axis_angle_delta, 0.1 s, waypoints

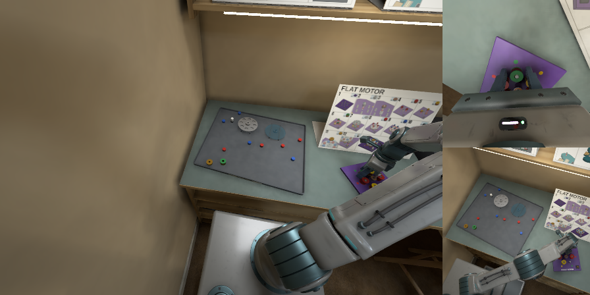R 454 -386 28, 0 0 -100, 80 -60 0, 41. Base. Camera -4 163 682, 59 11 -80, 18 -98 0

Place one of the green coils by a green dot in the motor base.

position: 0.1 0.0 0.1; rotation: -0.38 -0.85 0.37 0.1; gripper: 3.3
base: 0.0 0.0 0.0
